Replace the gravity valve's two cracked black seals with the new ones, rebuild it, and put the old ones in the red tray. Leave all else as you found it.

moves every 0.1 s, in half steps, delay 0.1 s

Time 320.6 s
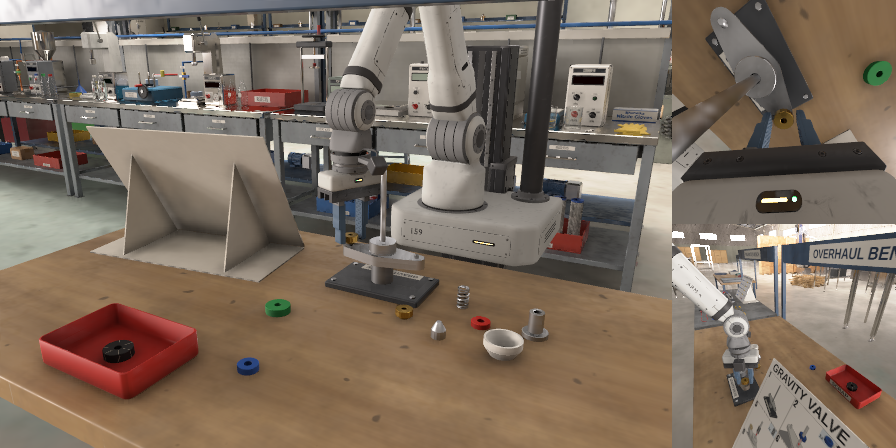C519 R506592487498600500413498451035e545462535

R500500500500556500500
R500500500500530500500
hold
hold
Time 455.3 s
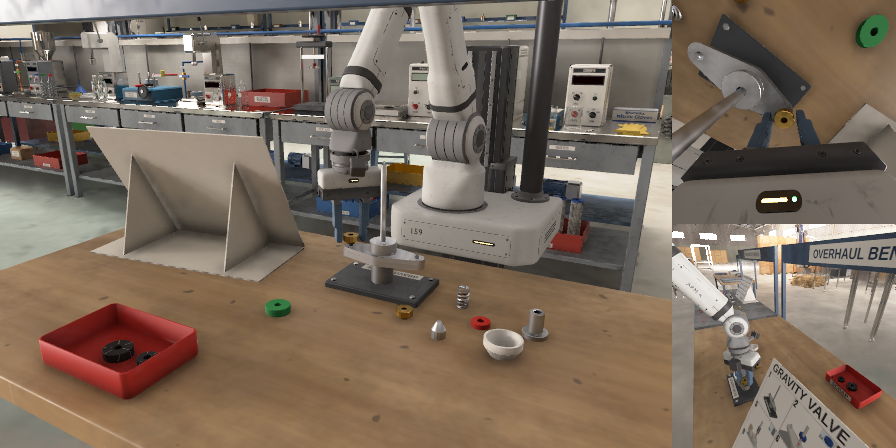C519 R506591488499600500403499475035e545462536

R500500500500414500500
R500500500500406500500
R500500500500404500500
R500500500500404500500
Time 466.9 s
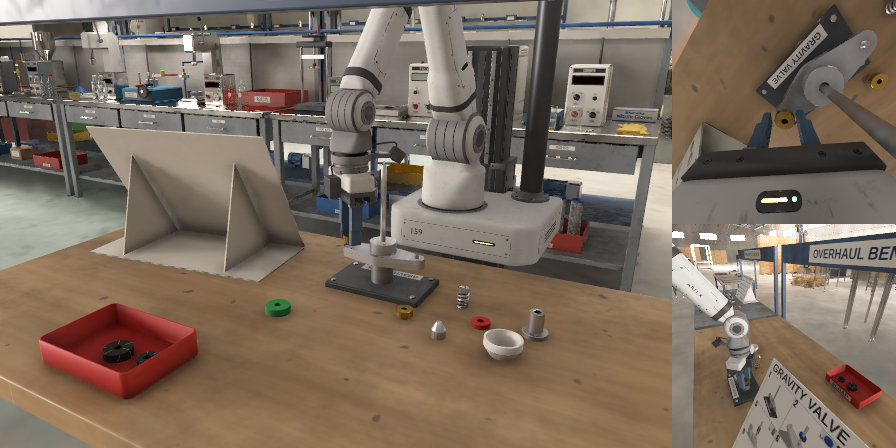C519 R505592487500600499533499406035e545462535

hold
R500500500500500500500
hold
hold
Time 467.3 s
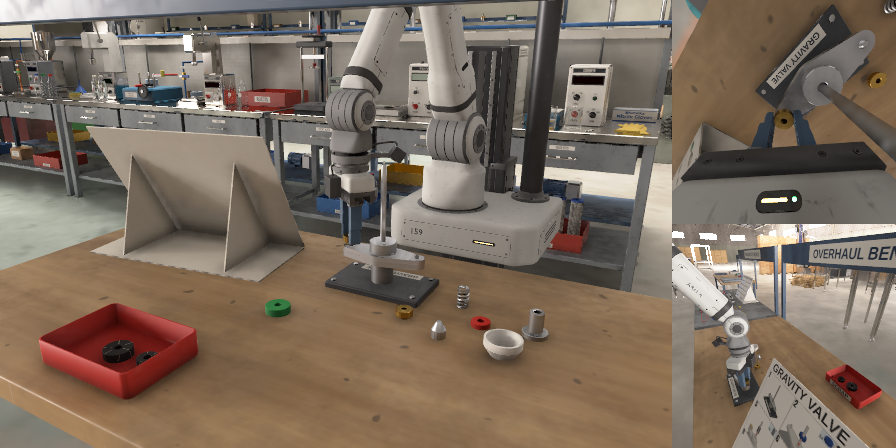C519 R505592486500600499533499406027e545462535

hold
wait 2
R498500501500520500500
R498500501500542500500
R498500501500566500500
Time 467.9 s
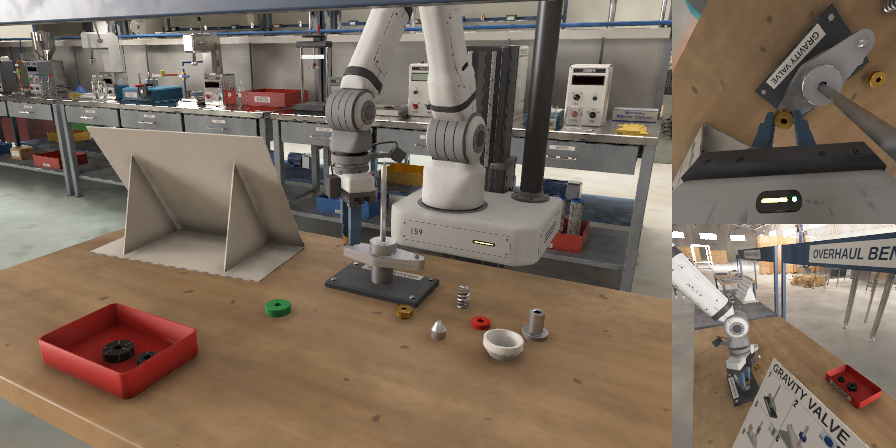C519 R505592486500600499528499404026e545462535

R498500501500586500500
R498500501500596500500
R498500501500598500500
R499500503500598500500
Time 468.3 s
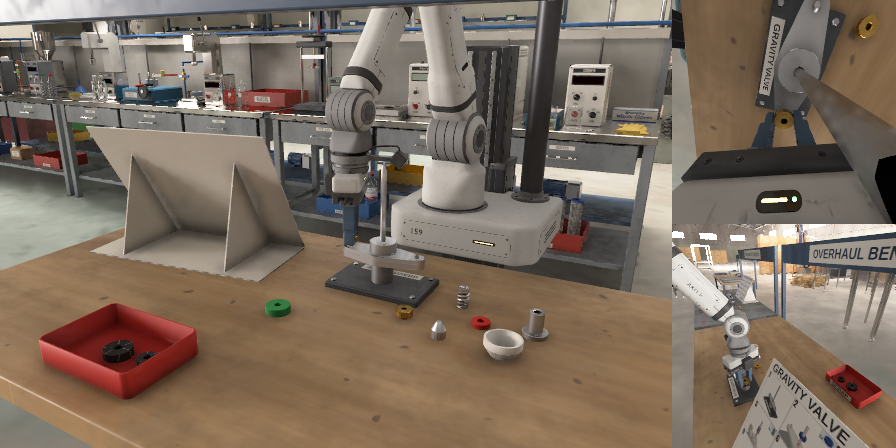C519 R505592487499600499473499404026e545462535

R499500503500598500500
R499502503500598500500
R499502503500594500500
R499500503500578500500
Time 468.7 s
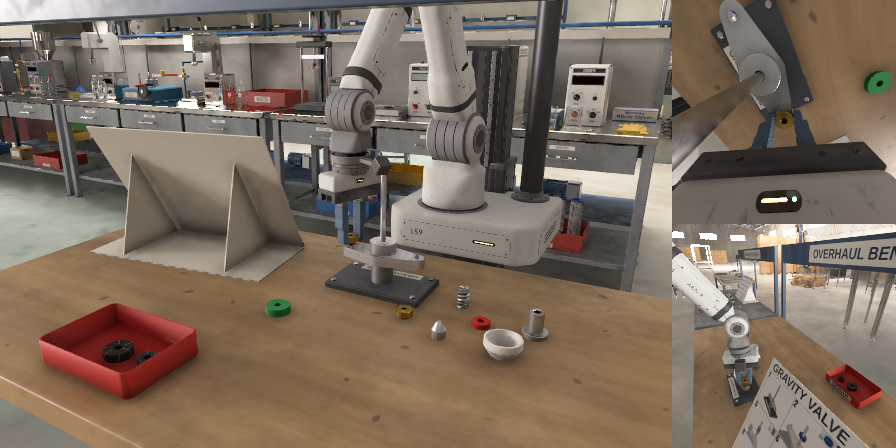C519 R506592487499600500417499444026e545463535

R499500503500558500500
R499500503500532500500
hold
hold
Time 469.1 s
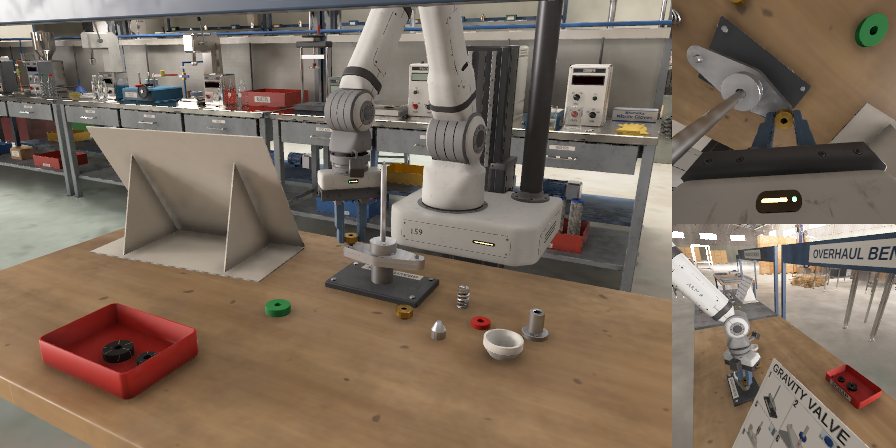C519 R506592487499600500402499482026e545463535

R499500503501502502514
R499500503501502502509
hold
hold
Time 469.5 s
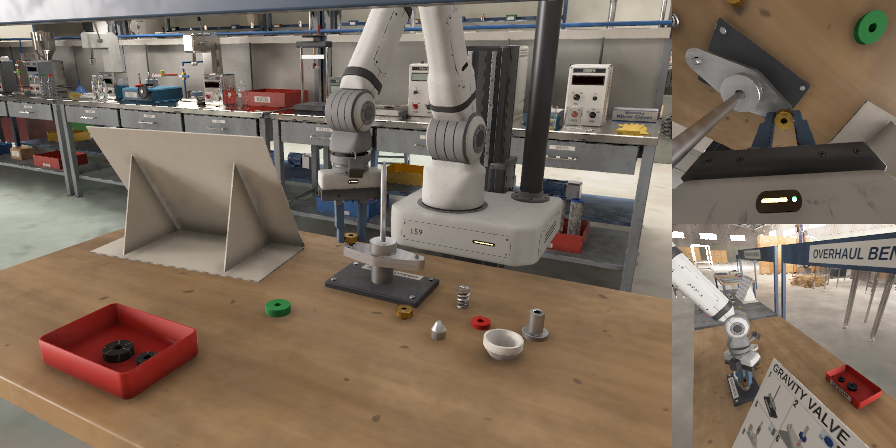C519 R506592487499600501401499484027e545463535

hold
hold
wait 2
R500500500500480500500
R500500500500458500500
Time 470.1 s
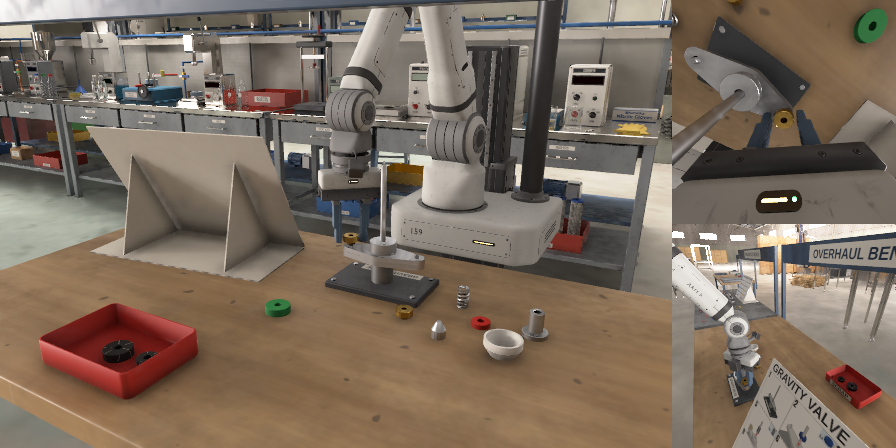C519 R506592487498600501401498483035e545462535

R500500500500434500500
R500500500500416500500
R500500500500406500500
R500500500500404500500
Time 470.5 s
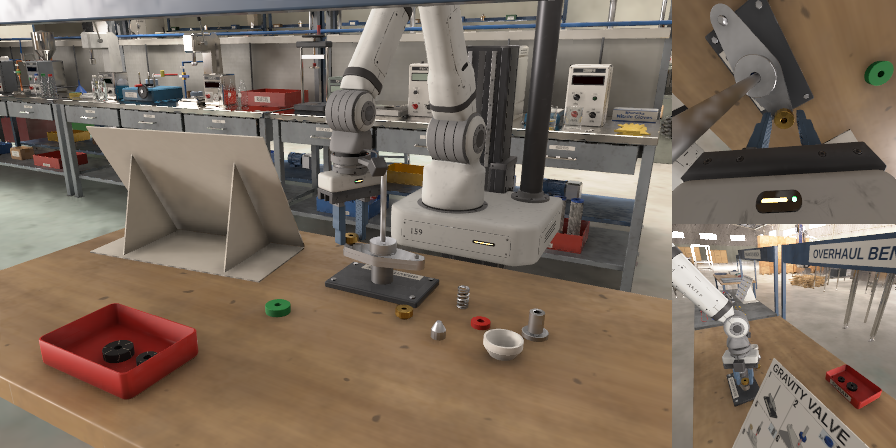C519 R506592487498600500423498437035e545462535

R500500500500402500500
R500498500500402500500
R500498500500404500500
R500500500500408500500
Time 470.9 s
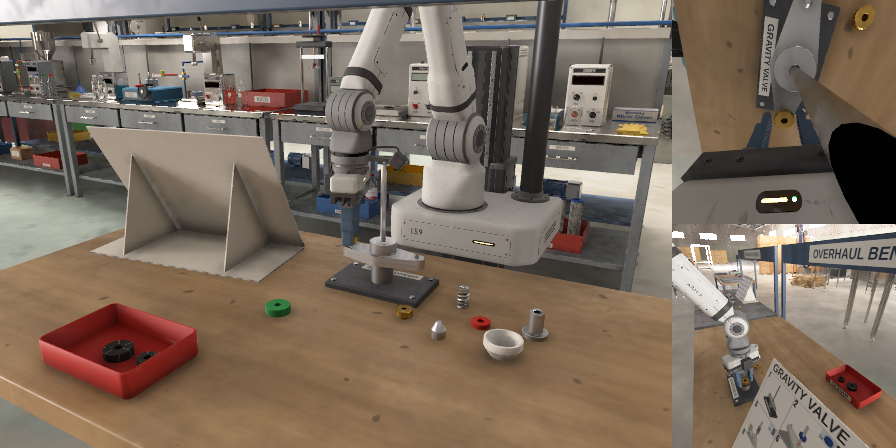C519 R505592487499600499482499402035e545462535

R500500500500424500500
R501500502500444500500
R501500502500470500500
hold
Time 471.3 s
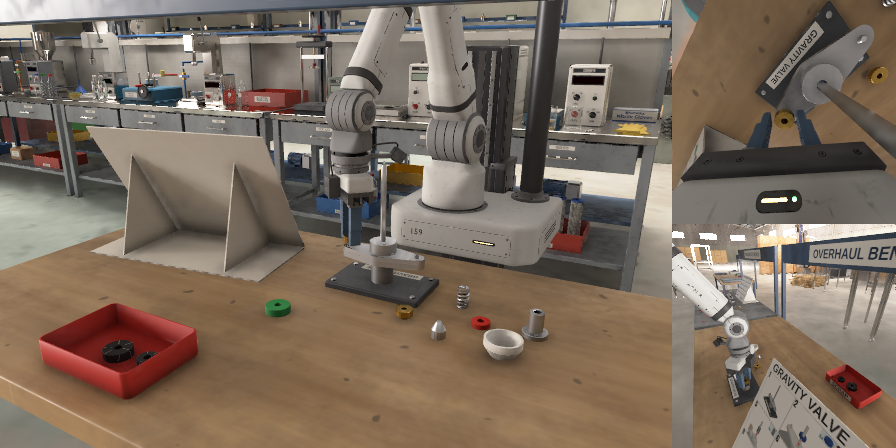C519 R505592487499600498531499405035e545462535

R500500500500498500500
hold
R500498500
R500498500500502500465
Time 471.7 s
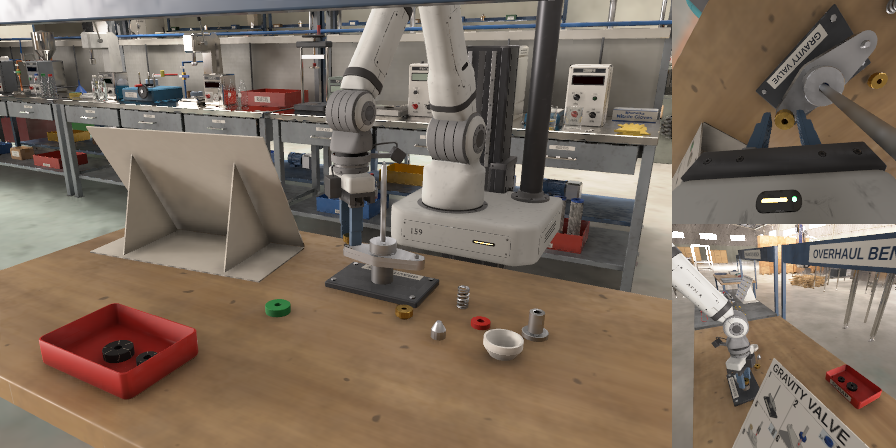C519 R505592487499600498533499406035e545462535

hold
hold
R498500501
hold
hold
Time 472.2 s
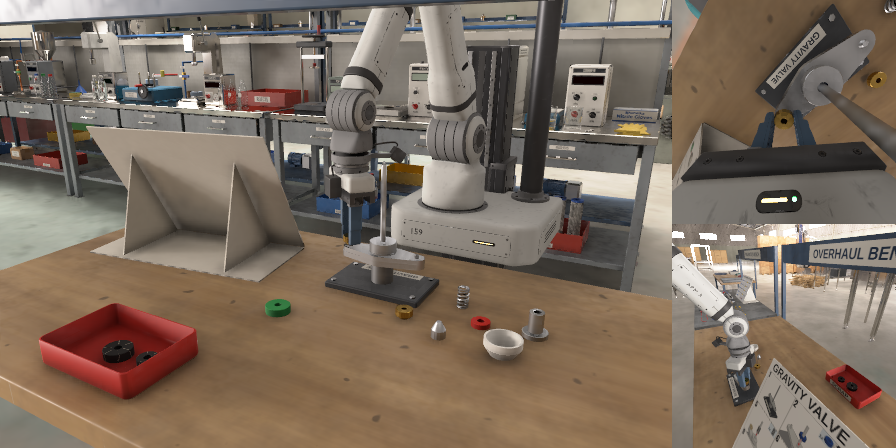C519 R505592486500600498533499405027e545462535

R498500501500518500500
R498500501500542500500
R498500501500568500500
R498500501500586500500
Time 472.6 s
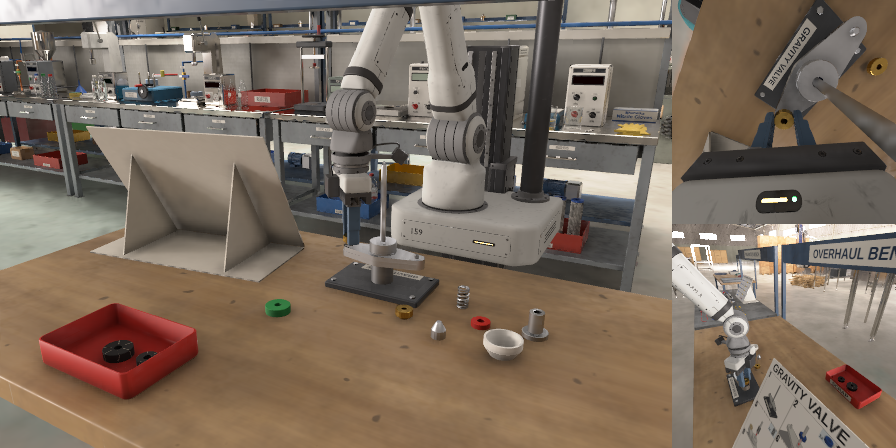C519 R505592486499600499514499401027e545462535

R499500503500594500500
R499500503500596500500
R499502503500598500500
R499502503500598500500
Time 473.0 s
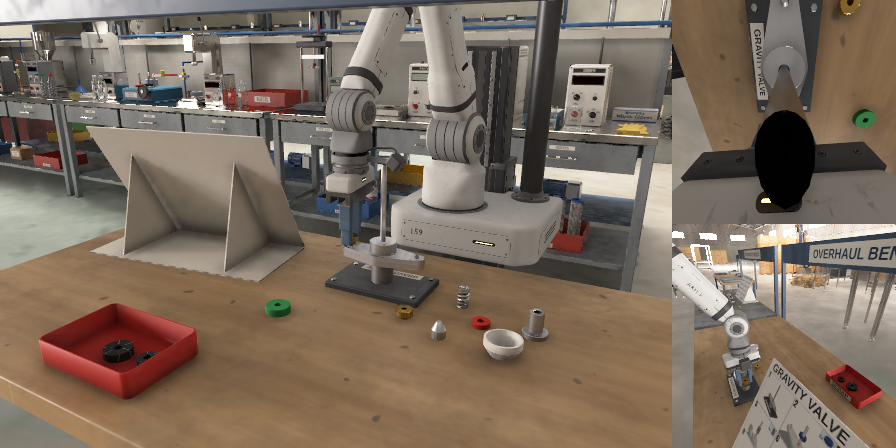C519 R506592487499600499457499410027e545462535

R499500503500598500500
R499500503500594500500
R499500503500578500500
R499500503500558500500
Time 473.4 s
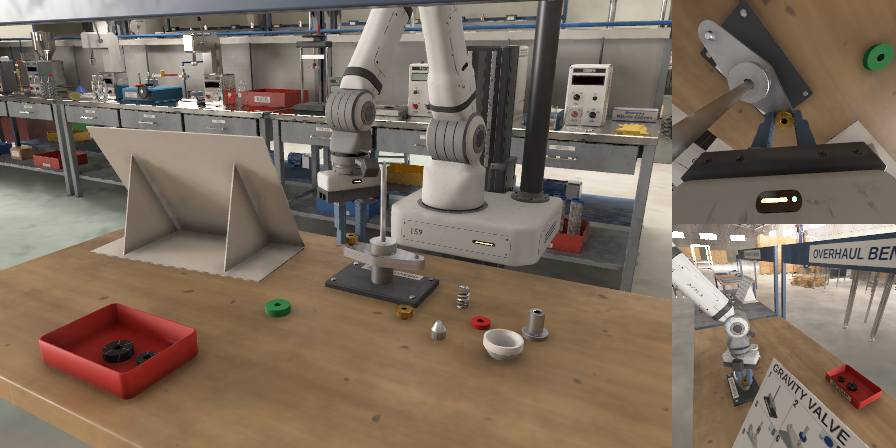C519 R506592487498600500407499464027e545463535

R499500503500534500500
hold
hold
hold
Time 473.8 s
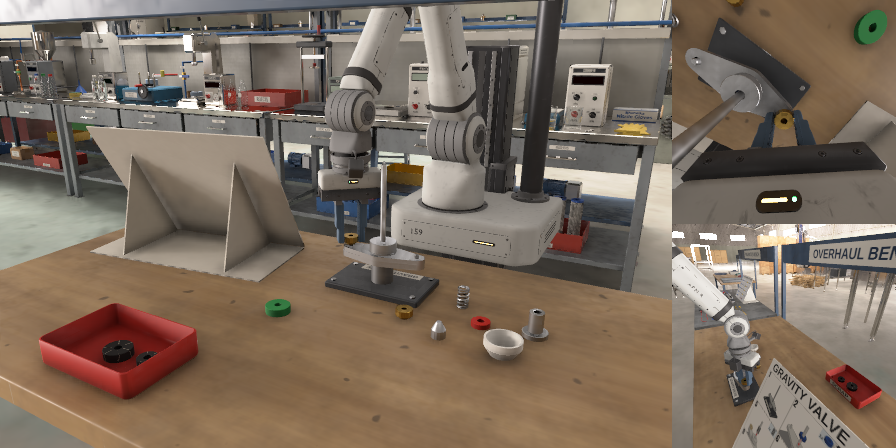C519 R506592487499600501401499484027e545463535

R499500503500500500515
R499500503500500500508
hold
hold
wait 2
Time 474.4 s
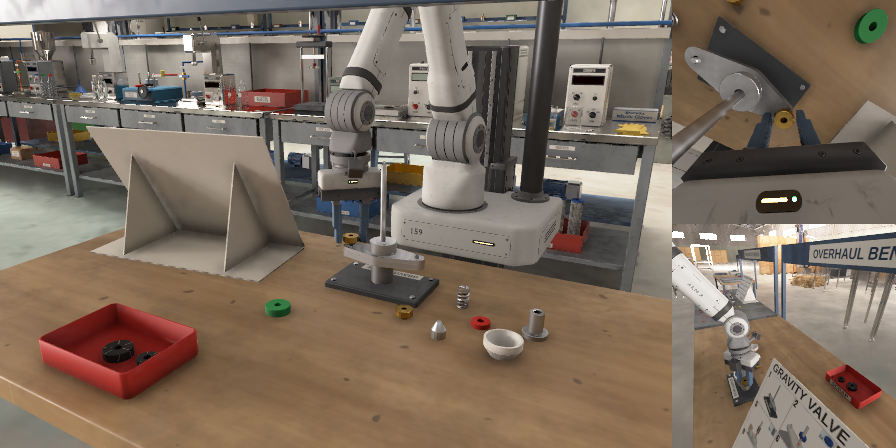C519 R506592487499600501401499484035e545463535

R500500500500480500500
R500500500500458500500
R500500500500434500500
R500500500500416500500
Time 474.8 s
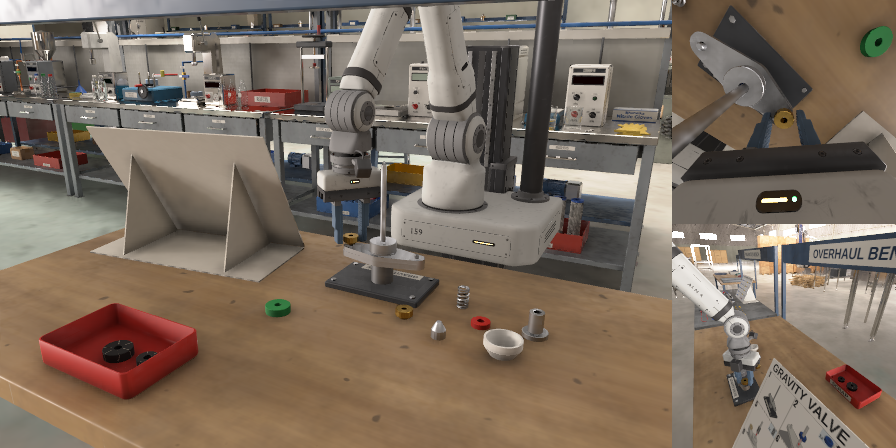C519 R506592487499600500406499465035e545463535

R500500500500406500500
R500500500500404500500
R500500500500404500500
R500498500500404500500
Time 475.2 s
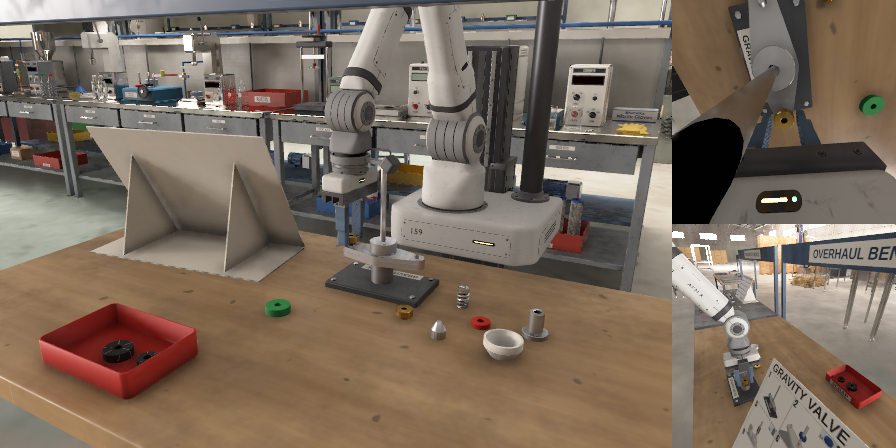C519 R505592487499600500449499414035e545463535

R500498500500404500500
R501500502500406500500
R501500502500422500500
R500500500500444500500
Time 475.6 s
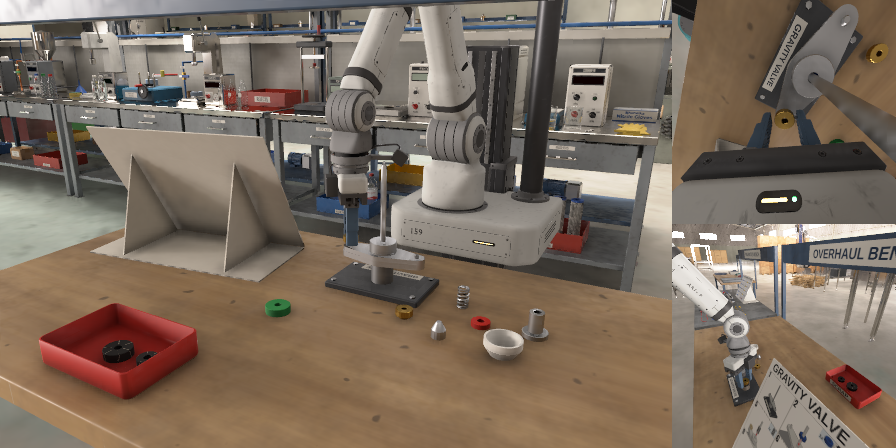C519 R505592487499600499515499401035e545463535

R500500500500470500500
R500500500
hold
hold
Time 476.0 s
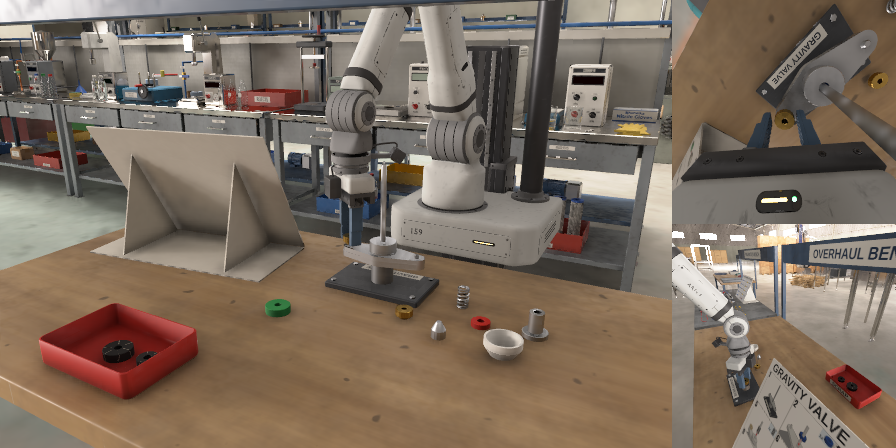C519 R505592487500600499533499406035e545463535

R500500500500500500465
hold
hold
hold
hold
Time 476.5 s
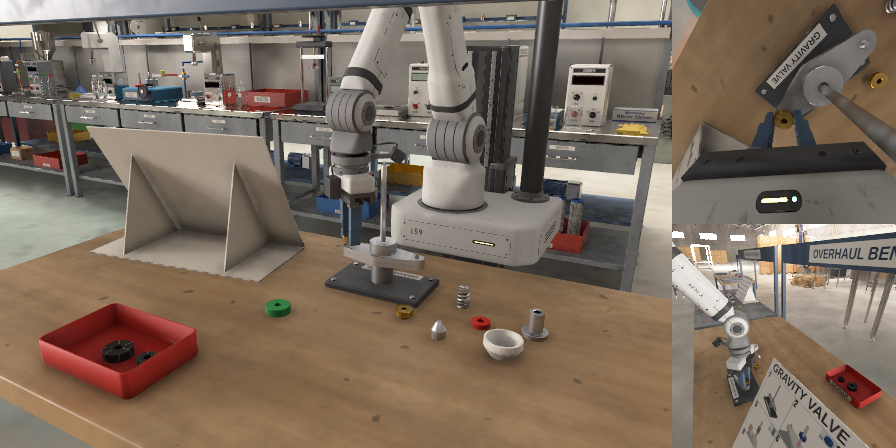C519 R505592486500600499533499406027e545463535

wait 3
R499500503500520500500
R499500503500542500500
R499500503500568500500
R499500503500586500500
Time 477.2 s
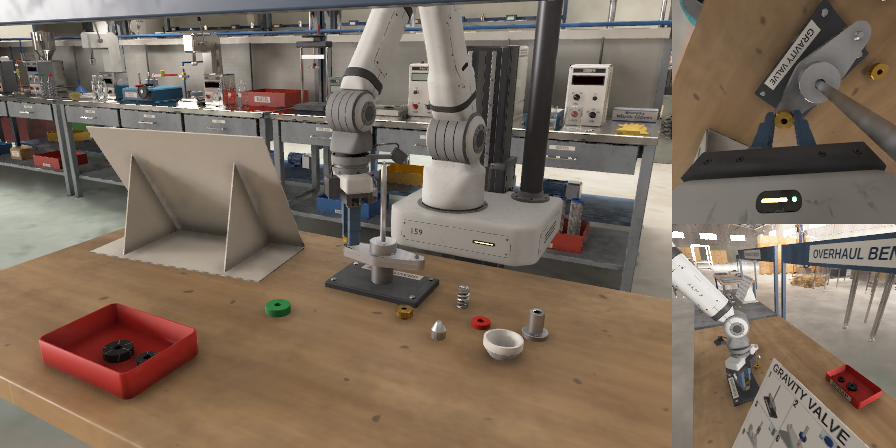C519 R505592486499600499520499402027e545463535

R498500501500596500500
R498500501500598500500
R499500503500598500500
R499500503498598501500
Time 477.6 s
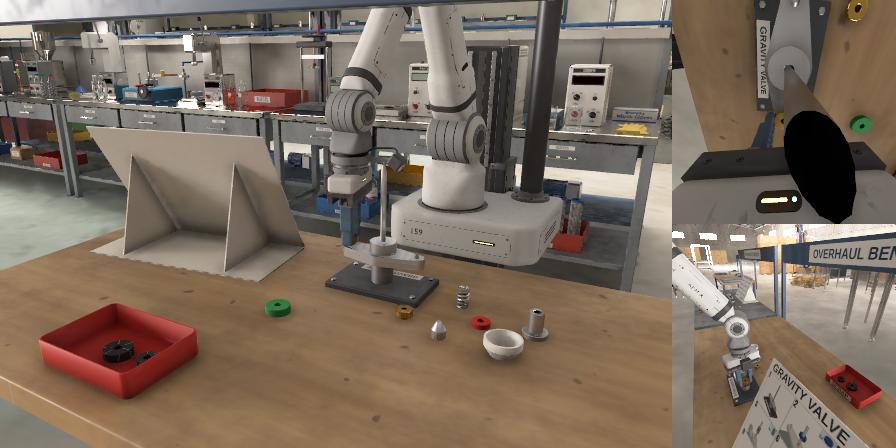C519 R505592487499600499457499410027e545463535

R499500503498598501500
R499500503500594500500
R499500503500578500500
R499500503500558500500
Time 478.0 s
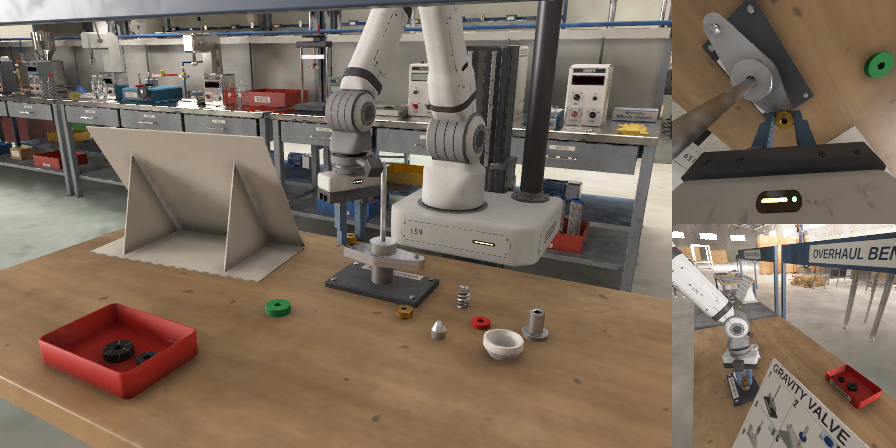C519 R506592487498600500409499458027e545463535

R499500503500532500500
hold
hold
R500500500
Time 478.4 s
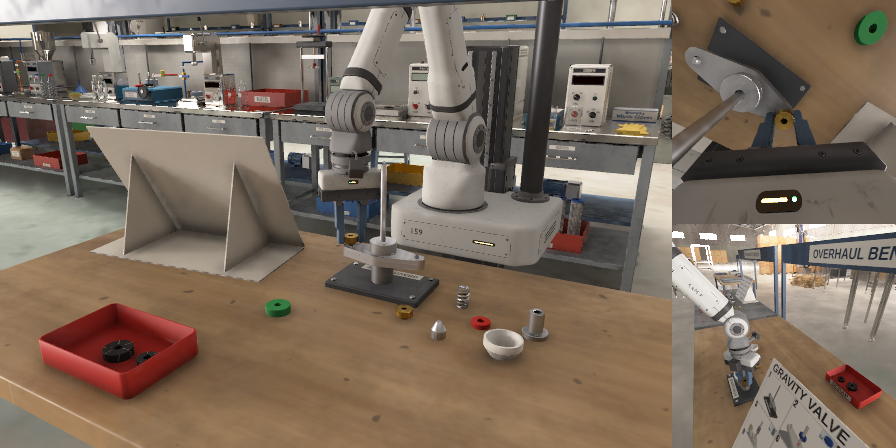C519 R506592487498600500401499483027e545463535

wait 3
R500500500500500500514
R500500500500500500508
hold
hold
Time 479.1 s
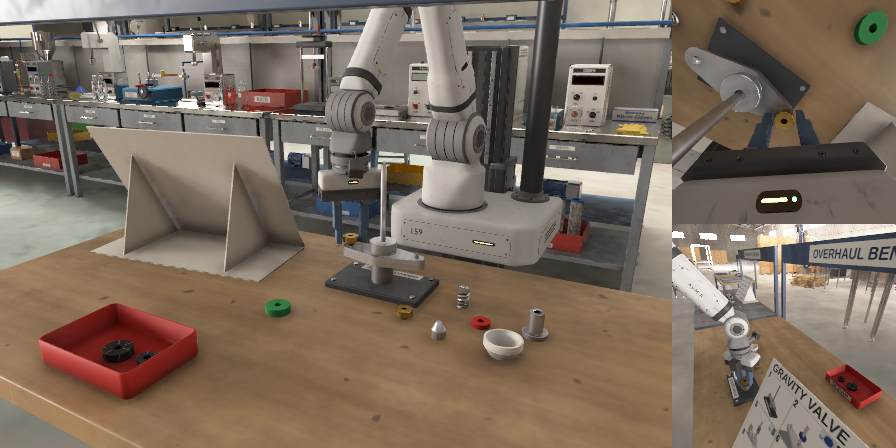C519 R506592487498600500401499483038e545463535

hold
hold
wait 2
R499500503500482500500
R499500503500460500500
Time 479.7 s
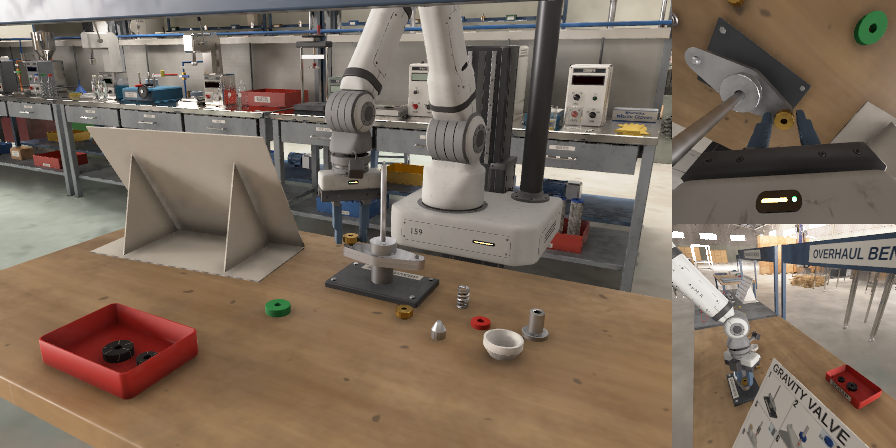C519 R506592487498600500402499482035e545463535

R501498502500434500500
R500498500500414500500
R500500500500406500500
R500500500500404500500
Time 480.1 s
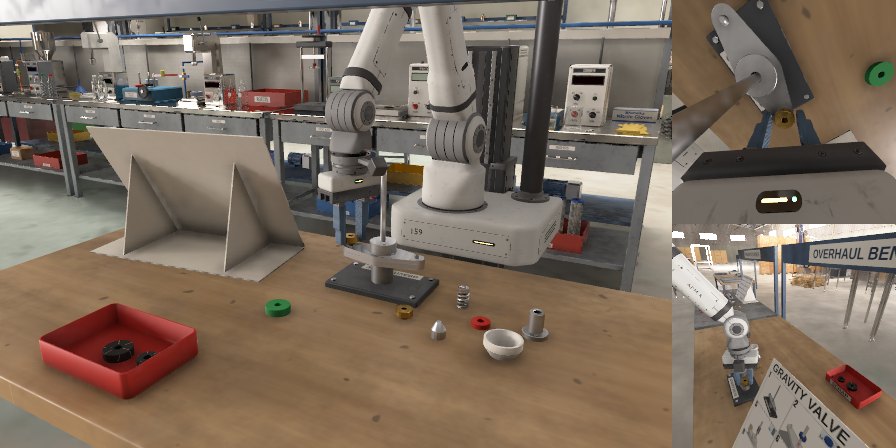C519 R506592487499600499423499436035e545462535

R500500500500404500500
R500498500500404500500
R500500500500404500500
R500500500500406500500
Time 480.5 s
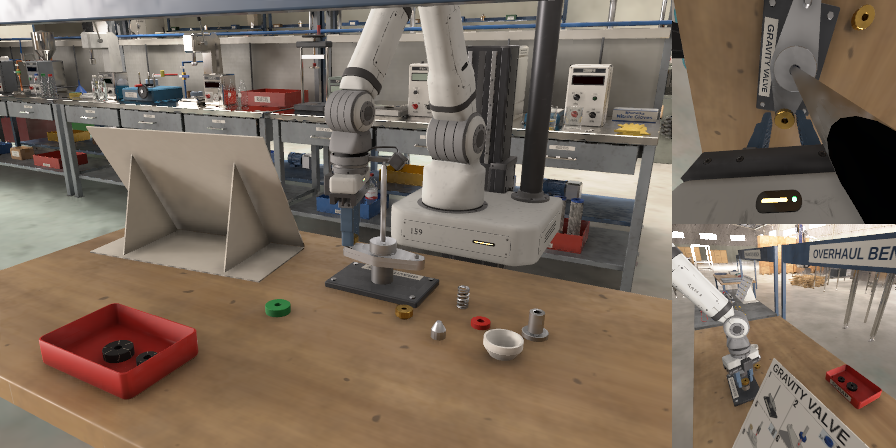C519 R505592487499600499482499402035e545463535

R500500500500422500500
R500498500500444500500
R500500500500470500500
R500500500
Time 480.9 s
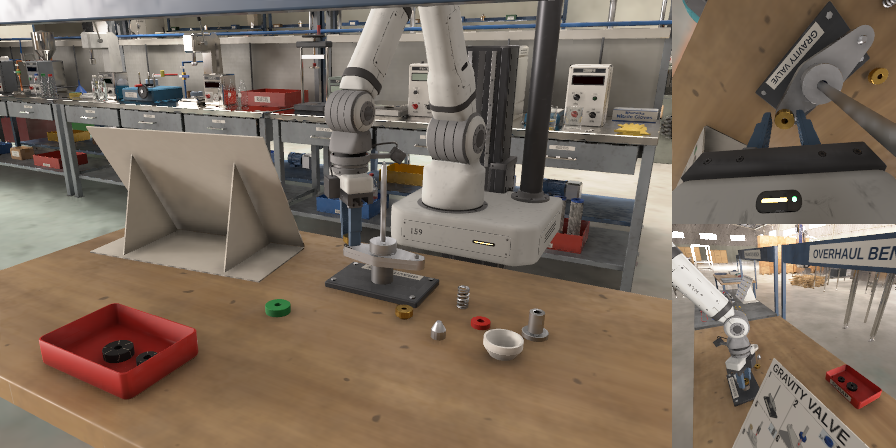C519 R505592486500600499532499405035e545463535

hold
hold
R500500500500500500465
hold
hold
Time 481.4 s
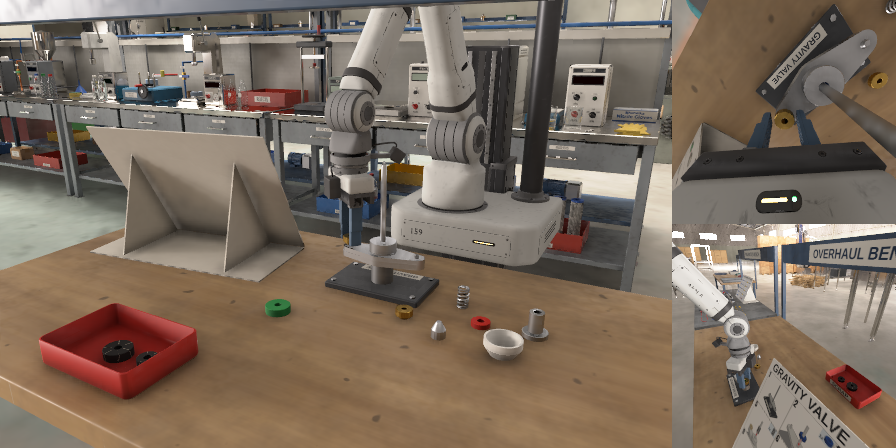C519 R505592486500600499533499406031e545463535

hold
hold
hold
R499500503500520500500
R498500501500542500500
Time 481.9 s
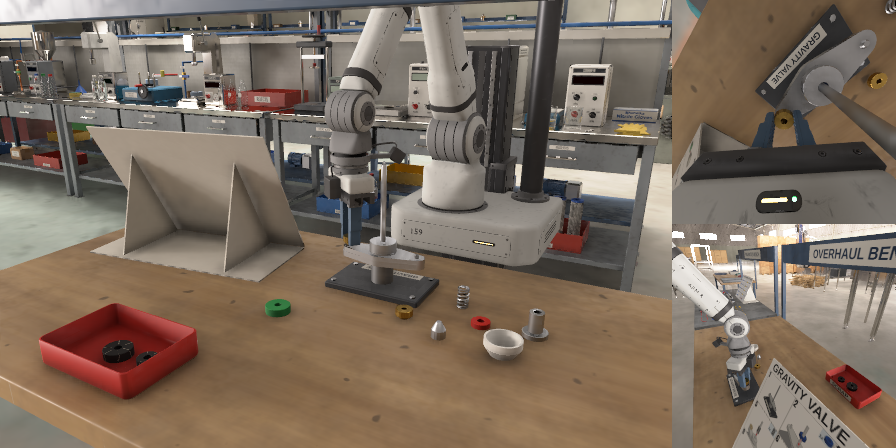C519 R505592486500600499532499405026e545463535

R499500503500568500500
R499500503500586500500
R499500503500596500500
R499500503500598500500
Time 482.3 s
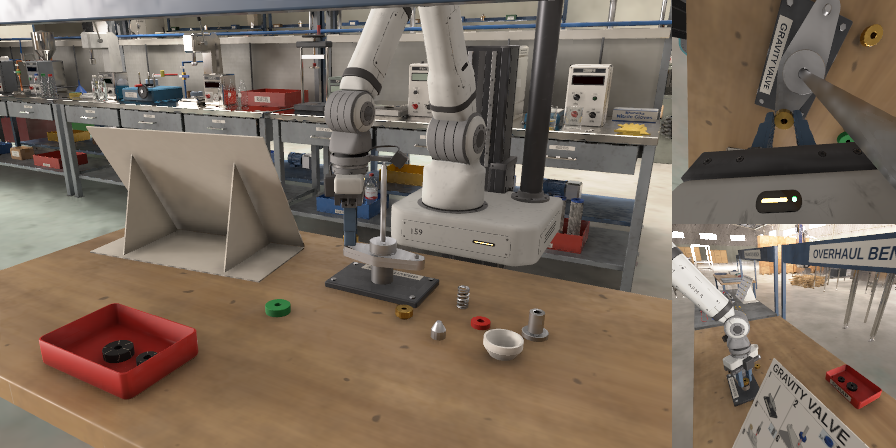C519 R505592487500600499490499401026e545463535

R499500503500598500500
R499500503500598500500
R499500503500598500500
R498500501501594502500
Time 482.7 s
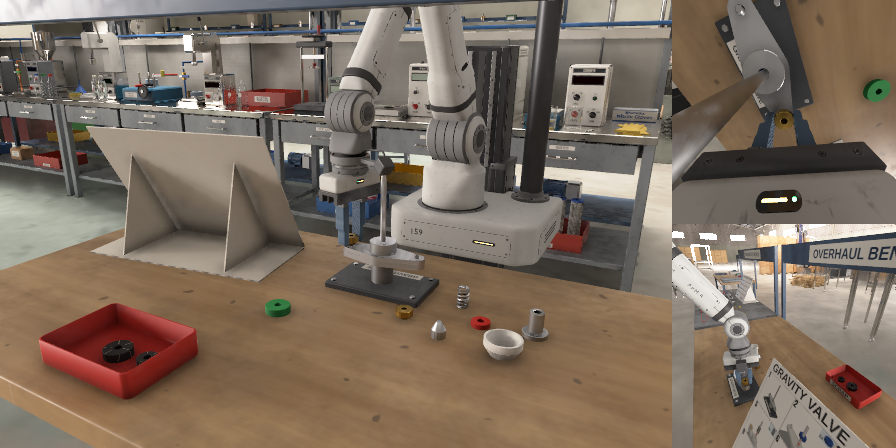C519 R506592487499600499422499437026e545463535

R499500503501578502500
R499500503500556500500
R499500503500532500500
hold
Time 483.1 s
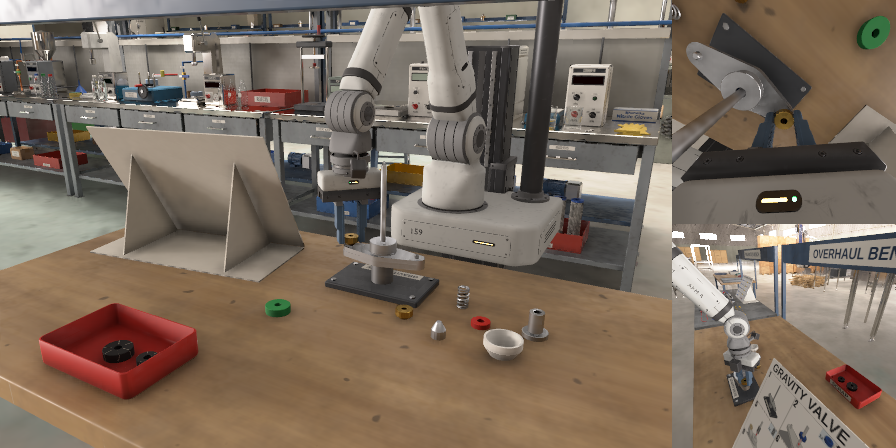C519 R506592487499600500402499482026e545463535

hold
hold
R500500500
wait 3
R500500500500500500515
R500500500500500500509
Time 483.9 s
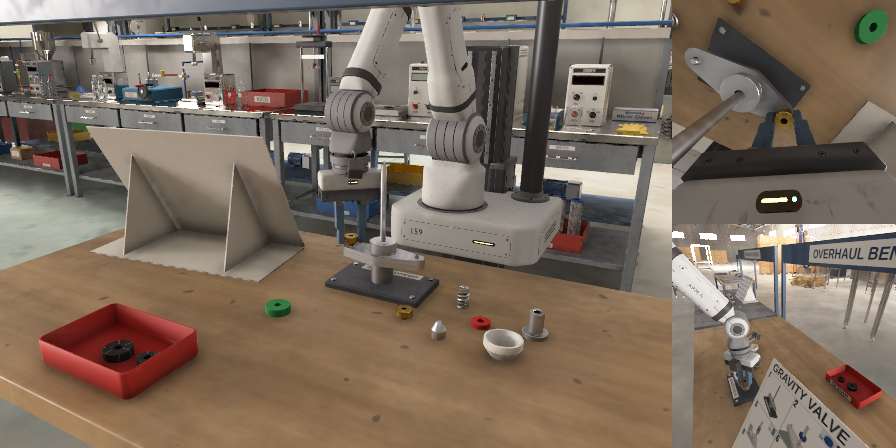C519 R506592487499600500401499484026e545463535

hold
hold
hold
hold
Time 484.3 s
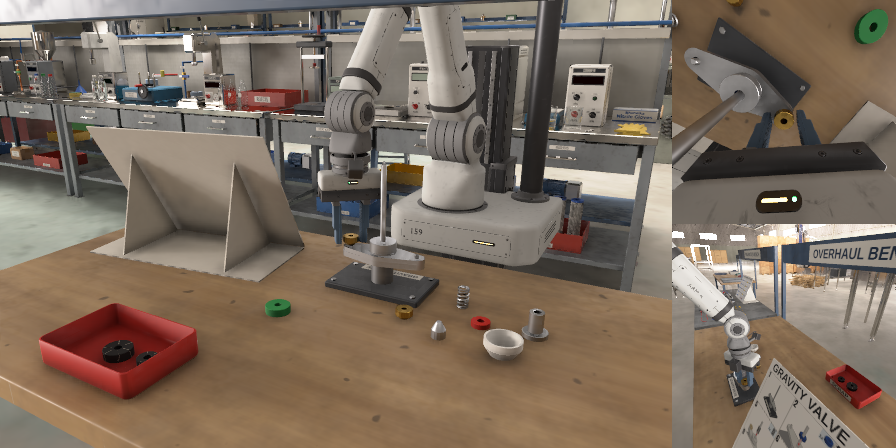C519 R506592487499600500401499484035e544463535

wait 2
R499498503500480500500
R499498503500458500500
R500500500500434500500
R500500500500416500500
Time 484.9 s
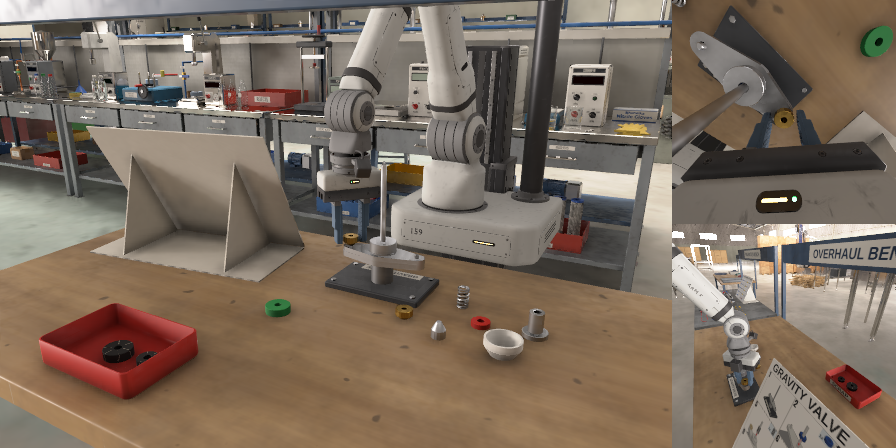C519 R506592488499600500406499465035e545463535

R500500500500406500500
R500500500500404500500
R500500500500402500500
R500500500500404500500
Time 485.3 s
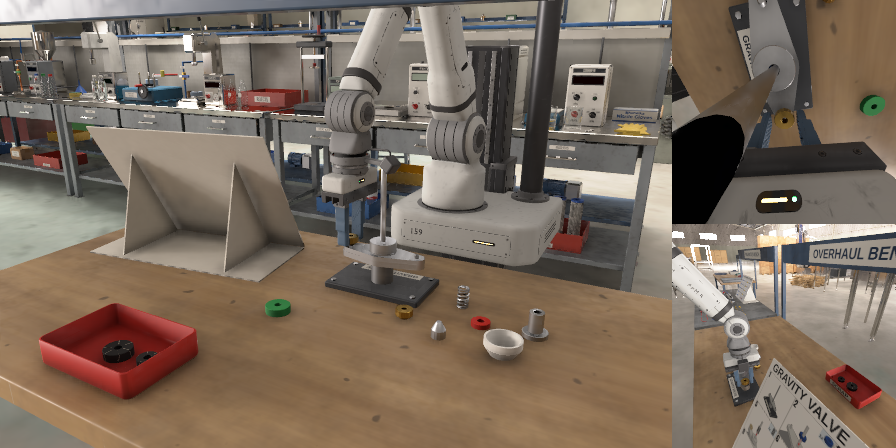C519 R505592487499600499449499414035e545463535

R500500500500404500500
R500500500498406501500
R500500500500422500500
R501498502500444500500
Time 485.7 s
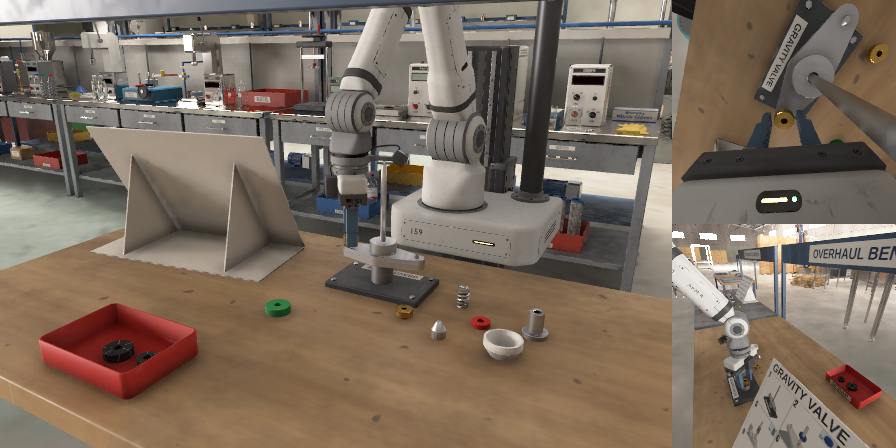C519 R505592487499600499507499400035e545463535

R500498500500470500500
R500500500
hold
hold
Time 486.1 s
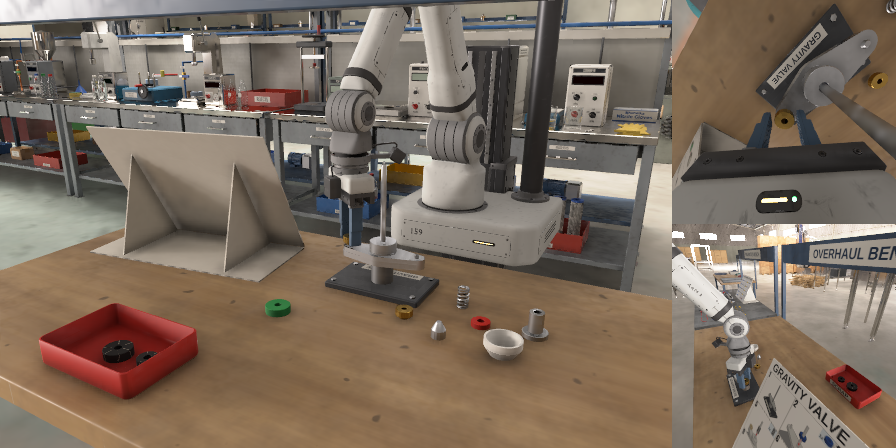C519 R505592486500600499533499406035e545463535

R500500500500500500465
hold
hold
hold
hold
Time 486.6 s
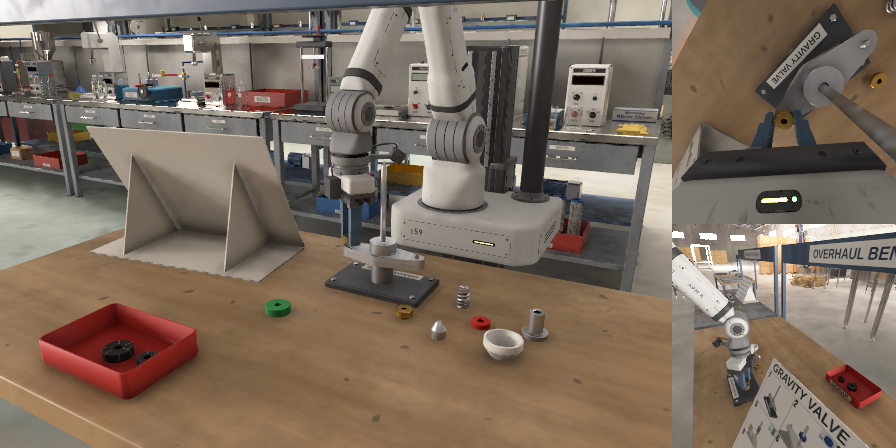C519 R505592486500600499533499406027e545463535

hold
R499498503500520500500
R499498503500542500500
R499498503500568500500
R499498503500586500500
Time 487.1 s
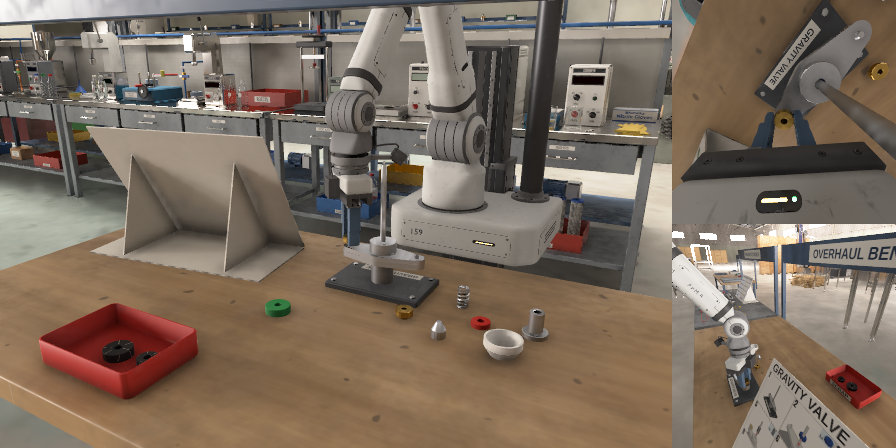C519 R505592486500600499520499402027e545463535

R499498503500596500500
R499498503500598500500
R499500503500598500500
R499500503500596500500
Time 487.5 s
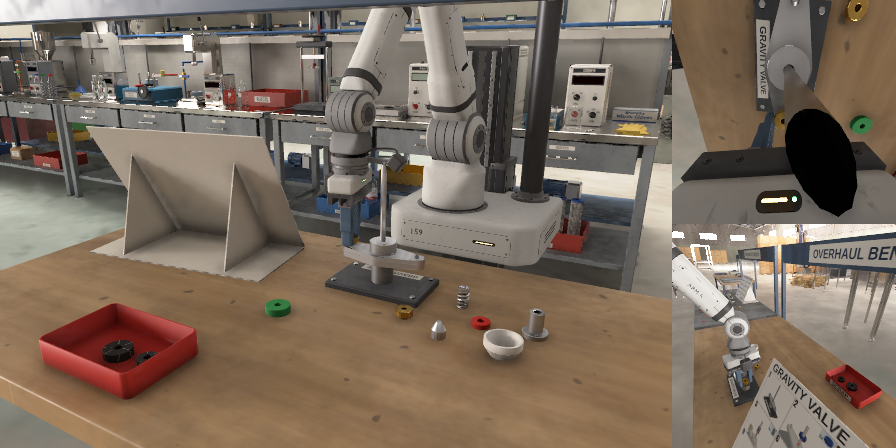C519 R505592487499600499456499410027e545463535

R499500503500596500500
R499500503500594500500
R499500503500580500500
R499500503500558500500
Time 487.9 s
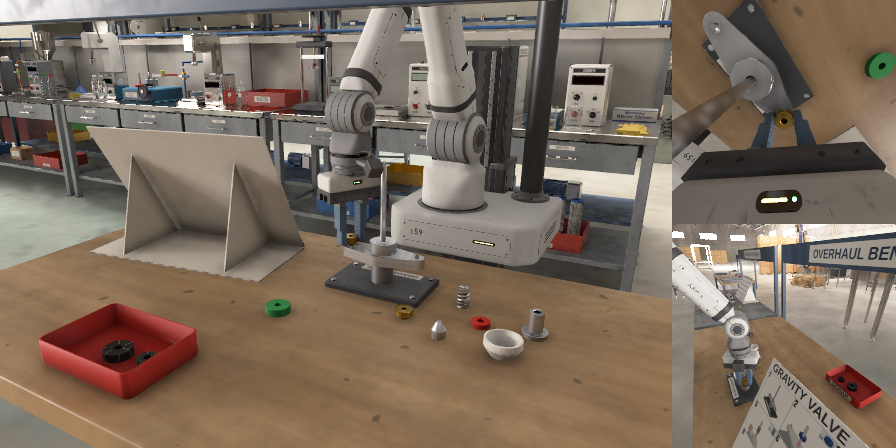C519 R506592487499600500409499458027e545463535

R499500503500532500500
hold
hold
R500500500
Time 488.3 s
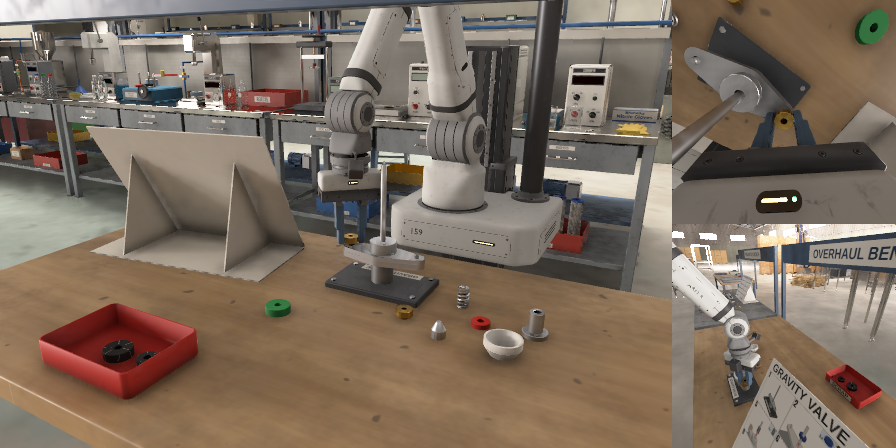C519 R506592487499600500401499484027e544463535

hold
hold
hold
R500500500500500500514
R500500500500500500508
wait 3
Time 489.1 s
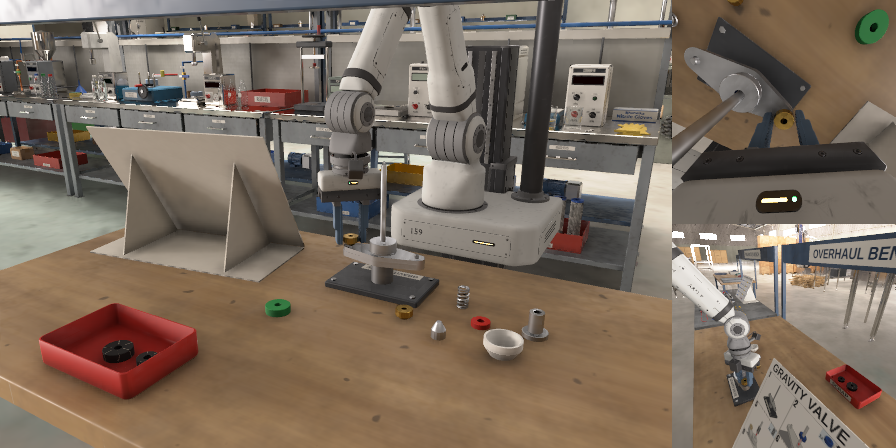C519 R506592487499600501401499484035e544463535

hold
R499498503500482500500
R499498503500458500500
R500500500500434500500
R500500500500416500500
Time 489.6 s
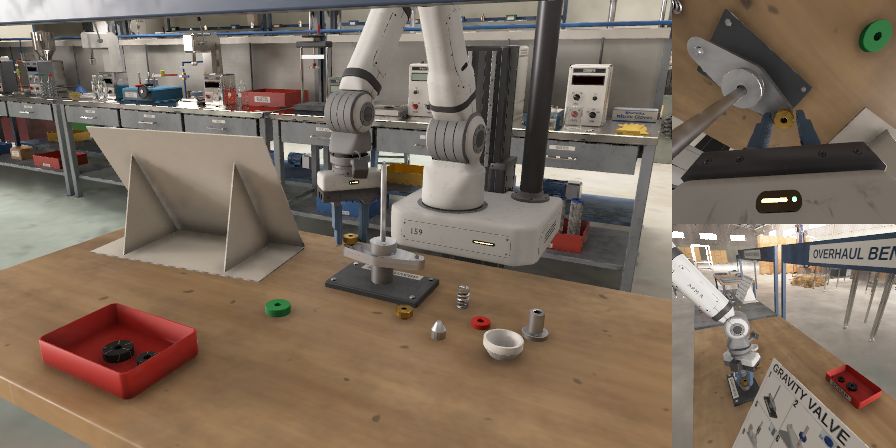C519 R506592488499600500405499470035e544463535

R500500500500406500500
R500498500500404500500
R500500500500404500500
R500500500500404500500
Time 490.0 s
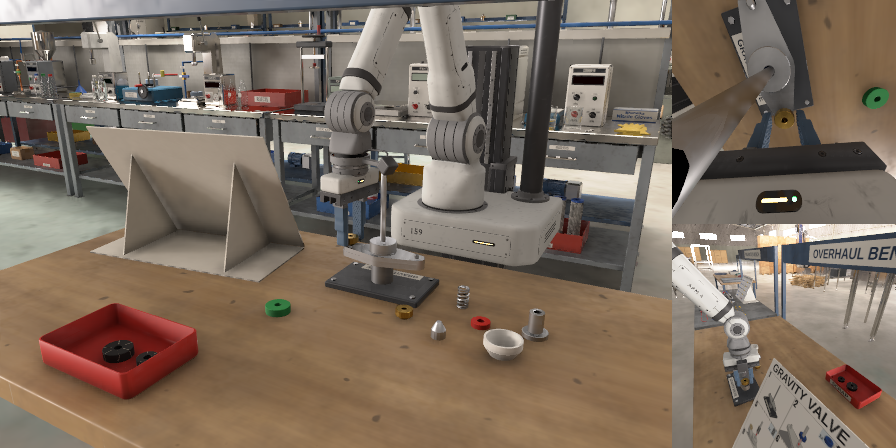C519 R505592487499600500442499419035e545463535

R500500500500404500500
R500498500500406500500
R500500500500422500500
R500500500500444500500
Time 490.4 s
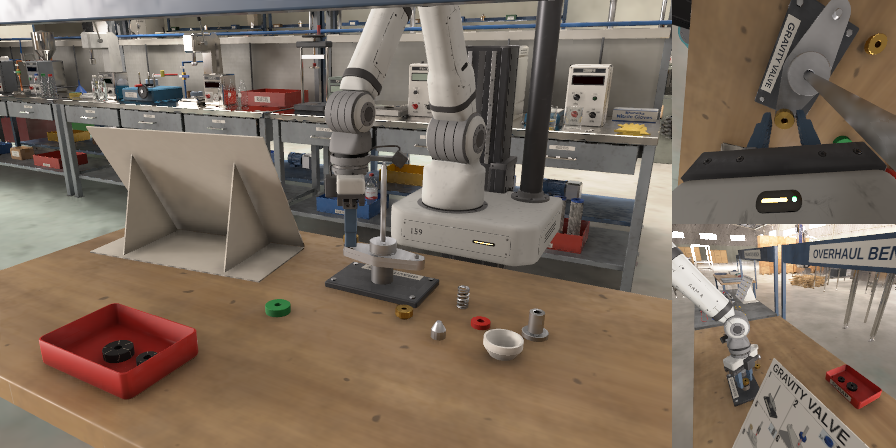C519 R505592487499600499499499400035e545463535

R500500500500470500500
hold
hold
R500500500500500500465
